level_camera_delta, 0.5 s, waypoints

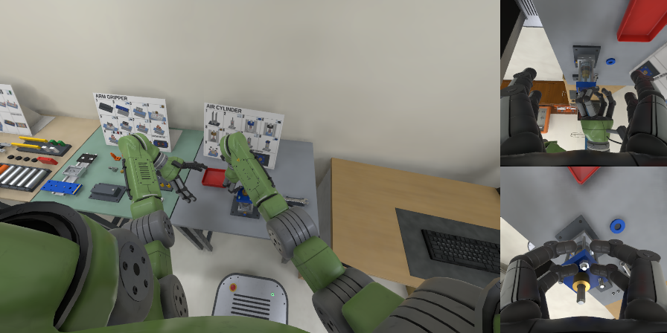R -51 689 398, 0 100 0, 70 0 71, 15, tips 18 -15 131, 18 16 130, -18 16 130, -18 -16 130. L -216 637 378, 64 76 -10, 15 0 99, 126, tips 18 74 147, 18 -74 147, -18 -74 147, -18 74 147. Base. Camera 839, 0 81 59, 100 0 0

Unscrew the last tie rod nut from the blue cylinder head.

R513500506501597500499t500500500i500500500m500500500r500500500 L500500500500500500500 B500500500
